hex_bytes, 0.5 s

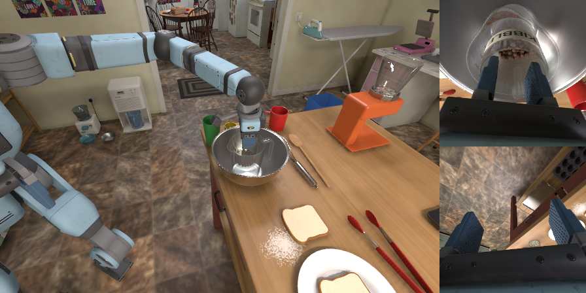R -271 234 118, 0 100 0, 49 0 87, 94. L 86 430 513, 4 100 1, -1 -1 100, 39. Camera 592, -1 66 75, 100 1 0

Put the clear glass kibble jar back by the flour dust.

8008008008008008000008057F13ED800800800688
